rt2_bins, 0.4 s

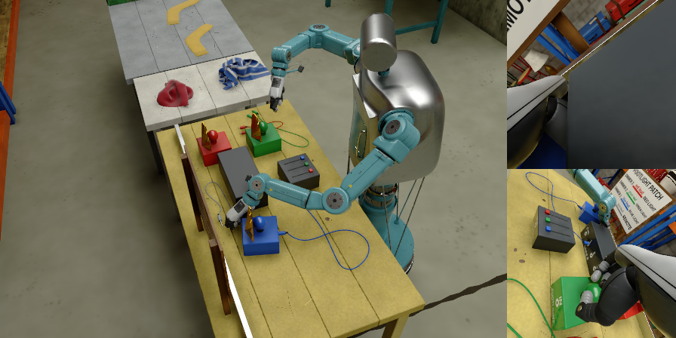R 439 -197 988, 0 0 -100, 42 91 0, 11, tips 18 28 106, 17 65 108, 6 44 74. L 644 266 795, 1 -2 -100, -87 -49 0, 0, tips 18 -37 105, 19 -54 107, 6 -43 68. Base. Camera 567 1312 2159, 0 -70 -71, -100 6 -6

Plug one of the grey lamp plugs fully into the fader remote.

0 128 128 128 128 128 128 226 128 128 128 128 128 128 128 128 128 125 131 128 130 129 135 255 128 128 128 128 129 128 128 128 126 128 128 128
